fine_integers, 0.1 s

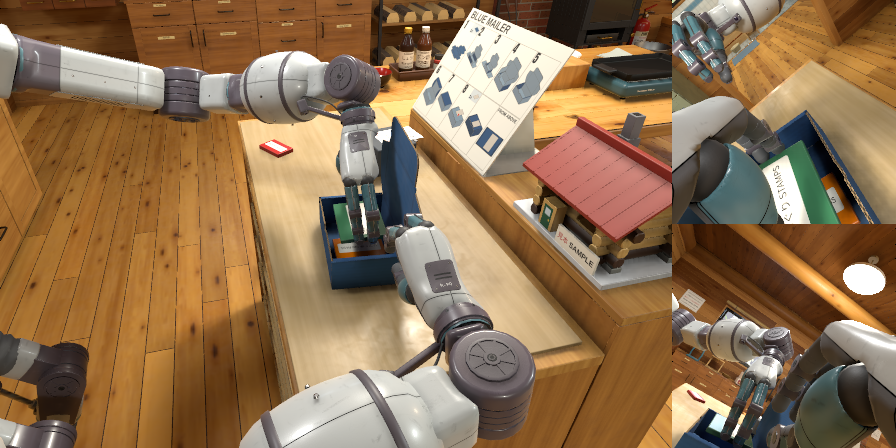R 767 -255 946, 8 82 -57, 6 57 82, 14, tips 21 41 153, 30 75 155, 6 76 155. L 776 -27 873, 6 -4 -100, 13 99 -3, 119, tips 21 14 152, 30 -125 155, 6 -127 155. Base. Camera 538 -760 1388, 21 79 -57, 96 -26 -1
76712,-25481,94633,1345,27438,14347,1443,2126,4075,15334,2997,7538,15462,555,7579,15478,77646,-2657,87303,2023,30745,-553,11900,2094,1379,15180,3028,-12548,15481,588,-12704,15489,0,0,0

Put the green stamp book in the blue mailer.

76712,-25419,94662,1347,27438,14335,1432,2126,4030,15352,2996,7545,15462,634,7650,15468,77654,-2666,84304,2005,30701,-627,10513,2193,-224,15580,2935,-11151,15780,575,-12306,15540,-4,-10,0
